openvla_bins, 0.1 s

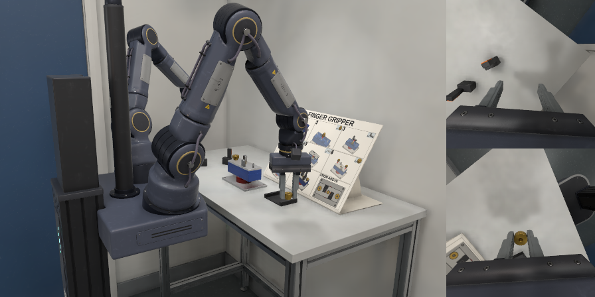R 190 133 1111, -1 97 24, -100 1 -8, 24. L -142 -39 1691, 0 97 25, -84 -13 52, 66. Base. Camera 1326, 0 -97 -24

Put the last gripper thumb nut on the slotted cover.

128 126 129 128 121 126 1 128 128 128 128 128 128 154 128 128 128
